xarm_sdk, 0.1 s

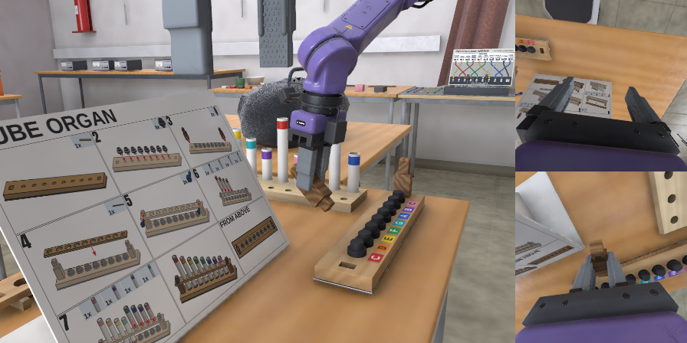R 436 -54 109, 13 0 -99, -17 -99 -2, 25. L 301 330 327, 0 0 -100, 0 100 0, 94. Base. Camera 102 604 330, 54 -80 -27, -83 -56 -2
right.set_servo_cartesian([436.3, -53.5, 109.1, -178.8, -7.4, -9.9])
right.set_gripper_position(225)
left.set_servo_cartesian([301.3, 329.5, 327.0, -179.9, -0.2, 180.0])
left.set_gripper_position(850)
base.move(0.0, 0.0, 0.0)

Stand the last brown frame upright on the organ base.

right.set_servo_cartesian([414.5, -39.5, 119.6, -179.3, -19.1, -6.7])
right.set_gripper_position(0)
left.set_servo_cartesian([301.2, 329.5, 327.0, -179.9, -0.2, 180.0])
base.move(0.1, 0.0, 0.0)
